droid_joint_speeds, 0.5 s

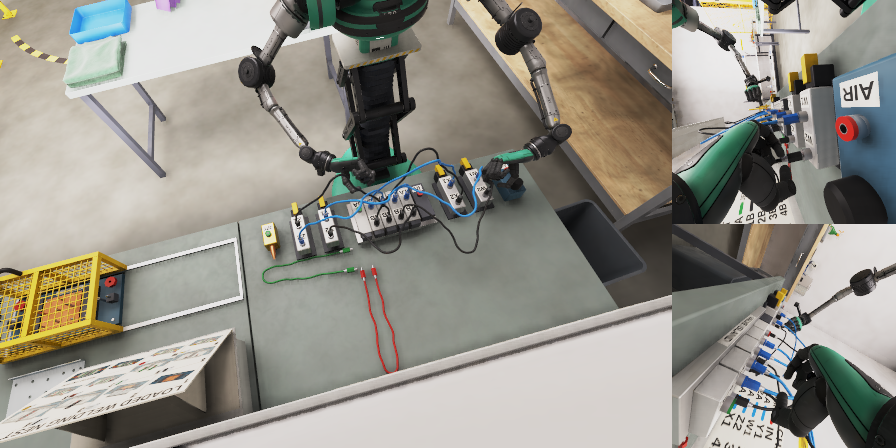R joints 1 51 -29 95 -22 31 -19, 492 -195 118, 96 23 -17, -23 97 7, 10, tips 17 29 106, 18 65 107, 6 43 74, -10 40 66, -21 39 59. L joints 61 32 -77 34 -33 72 11, 597 193 97, 61 -51 -60, 61 79 -6, 5, tips 17 -33 105, 18 -61 107, 7 -43 73, -10 -40 66, -21 -39 59. Torso joints 373. Base. Camera 1037 -351 992, -46 3 -89, 25 96 -9

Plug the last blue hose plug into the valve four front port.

[0.00, 0.00, 0.00, 0.00, 0.00, 0.00, 0.00, 0.90, 0.000, 0.000, 0.000, 0.000, 0.000, 0.000, 0.000, 0.000, 0.000, 0.000, 0.000, 0.000, 0.000, 0.000, 0.000, 0.00, 0.00, -0.01, 0.03, 0.06, -0.09, 0.39, 0.96, -0.001, 0.008, 0.002, -0.002, -0.006, 0.005, -0.001, -0.002, 0.006, 0.000, 0.001, 0.004, 0.000, 0.000, 0.004, 0.000, 0.000, 0.000, -0.002]
